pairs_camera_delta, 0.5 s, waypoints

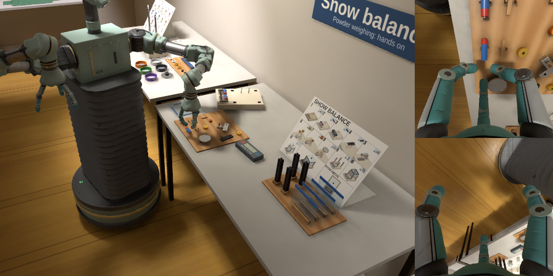R -598 -144 1442, -2 82 58, 77 -36 53, 142, tips 0 -82 147, 71 41 147, -71 41 147. L -81 -70 1767, -2 82 58, 56 -47 68, 28, tips 0 22 146, 19 -11 147, -19 -11 146. Base. Camera 1029, 2 -82 -58

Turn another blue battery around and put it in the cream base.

R: position x=+0 y=+0 z=+0 rotation rx=-0.1 ry=+0.0 rz=+0.0 | L: position x=-5 y=+36 z=+38 rotation rx=+0.0 ry=+0.4 rz=+0.2 thumb thumb_x=+0 thumb_y=+0 thumb_z=+0 index index_x=+0 index_y=+0 index_z=+0 middle middle_x=+0 middle_y=+0 middle_z=+0 | base forward=+0 left=+0 turn_left=+0.0
